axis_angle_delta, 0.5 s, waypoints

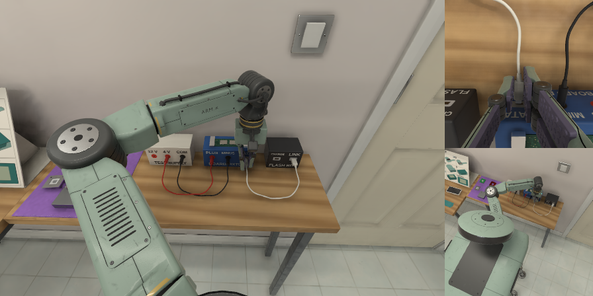R 694 -76 59, 0 0 -100, 2 100 0, 12. Base. Head 0 41. Camera 240 0 517, 75 0 -66, 0 -100 0

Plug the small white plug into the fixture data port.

position: 0.5 0.0 -0.1; gripper: 0.0
base: 0.0 0.0 0.0
head: -0.1 0.0
